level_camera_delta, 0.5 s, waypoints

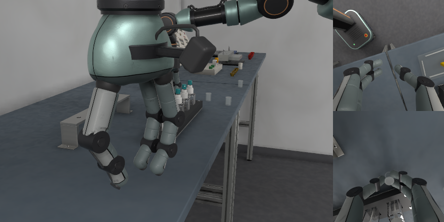R 3 280 1110, 0 100 1, 62 0 78, 10, tips 0 -15 145, 12 11 146, -12 13 146. L -31 151 325, 0 100 0, -64 0 -77, 26, tips 0 22 146, 12 -21 146, -12 -21 147. Base. Camera 1164, 0 28 96, 100 0 0

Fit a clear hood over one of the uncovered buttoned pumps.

R505401334500500500490t500514494i500489496m500490496 L500500500500500500501t500501500i500500500m500499500 B500500500
